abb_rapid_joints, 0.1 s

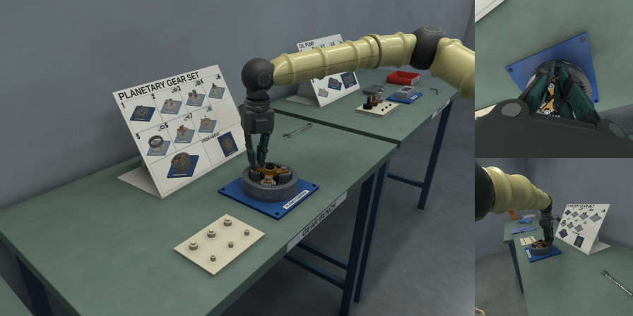R joints 109 37 73 95 105 83 98, 790 -133 78, 0 1 -100, -68 -73 0, 12. Torso joints 537. Base. Camera 292 634 530, 53 -72 -44, -81 -59 0
MoveAbsJ [108.8,36.8,72.8,94.9,104.8,83.1,98.0], vmax, fine, tool0;
g_MoveTo 11.9;
Set_torso [537.5];
Set_base [0.0,0.0,0.0];

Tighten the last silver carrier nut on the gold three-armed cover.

MoveAbsJ [110.4,37.1,70.8,96.0,105.6,82.5,122.9], vmax, fine, tool0;
g_MoveTo 0.0;
